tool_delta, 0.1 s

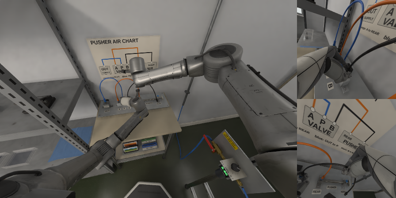R -48 415 607, 2 99 14, 17 -15 97, 0, tips 17 44 135, 18 55 135, 7 48 67, -11 46 60. L -178 585 612, -1 61 79, 100 0 2, 0, tips 17 -38 134, 18 -60 135, 7 -49 68, -12 -46 60. Base. Head 3 44. Camera 670, 0 70 72, 100 0 0

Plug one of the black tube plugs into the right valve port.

R501501501500500500500t502515495i503486495m500500500r500500500 L491499507500499500501t504470486i506530485m500501500r500500500 B500500500
